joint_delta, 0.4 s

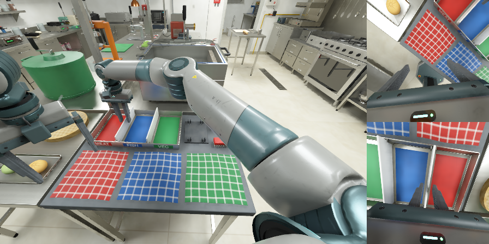R joints 96 0 -107 45 106 -83 72, 768 3 67, 0 0 -100, 48 88 0, 30. L joints 98 40 -77 123 -75 102 -73, 478 165 193, 0 0 -100, 36 -93 0, 128. Torso joints 688. Base. Camera 133 -34 541, 68 -32 -66, -42 -91 0

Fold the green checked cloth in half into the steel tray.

R532509510517512474383500 L499471496518501488478485 T501 B500500500
